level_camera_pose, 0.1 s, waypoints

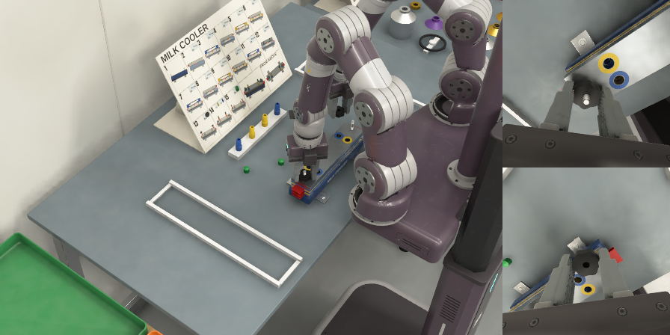R 238 1336 1455, -1 100 1, 91 1 42, 34. L 136 1358 1240, 0 100 0, 99 0 13, 34. Base. Camera 1445, 0 73 68, 100 0 0
R559834614499600501591501542034 L534839560500600500599500513034 B500500500

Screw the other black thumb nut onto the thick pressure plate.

R568831606500600500579500561022 L534839560500600499599500513022
